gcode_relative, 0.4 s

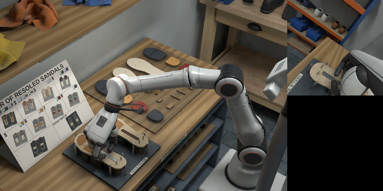R 513 386 891, -5 -1 -100, 1 100 -1, 5, tips 24 48 155, 25 85 157, 9 62 97, -14 58 87, -31 57 79. Base. Camera -232 1146 2130, 45 -61 -66, -79 -61 2

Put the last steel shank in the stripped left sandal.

G91 G1 X0.6 Y-16.1 Z34.4 A0.0 B0.0 C0.0 S3.3
M100 (index) 0.3 -1.0 0.0
M100 (middle) 0.0 -0.5 2.7
M100 (ring) 0.1 -0.1 2.5
M100 (little) 0.5 -0.9 4.3
